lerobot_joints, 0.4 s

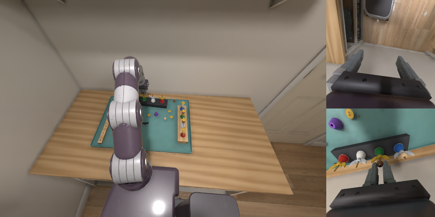R joints 81 50 12 70 -5 34 17, 134 -738 920, -2 -24 -97, 100 -8 0, 18. L joints -16 4 25 97 0 54 16, 404 88 1075, 0 0 -100, 0 100 0, 94. Torso joints 725. Base. Head -86 52. Camera -54 -78 1594, 4 -61 -79, -100 -7 0
{"right_j1.pos": 81.1, "right_j2.pos": 49.5, "right_j3.pos": 12.5, "right_j4.pos": 70.5, "right_j5.pos": -5.4, "right_j6.pos": 33.9, "right_j7.pos": 17.4, "right_grip.pos": 19, "left_j1.pos": -16.1, "left_j2.pos": 4.1, "left_j3.pos": 24.7, "left_j4.pos": 97.2, "left_j5.pos": 0.0, "left_j6.pos": 54.0, "left_j7.pos": 16.1, "left_grip.pos": 100, "t1.pos": 725.1, "forward.pos": 0.0, "left.pos": 0.0, "turn_left.pos": 0.0, "pan.pos": -85.9, "tilt.pos": 52.1}

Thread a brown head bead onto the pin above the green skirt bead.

{"right_j1.pos": 81.0, "right_j2.pos": 50.1, "right_j3.pos": 12.9, "right_j4.pos": 70.4, "right_j5.pos": -5.6, "right_j6.pos": 33.0, "right_j7.pos": 17.7, "right_grip.pos": 16, "left_j1.pos": -16.1, "left_j2.pos": 4.1, "left_j3.pos": 24.7, "left_j4.pos": 97.2, "left_j5.pos": 0.0, "left_j6.pos": 54.0, "left_j7.pos": 16.1, "left_grip.pos": 100, "t1.pos": 725.1, "forward.pos": 0.0, "left.pos": 0.1, "turn_left.pos": 0.0, "pan.pos": -85.8, "tilt.pos": 52.1}
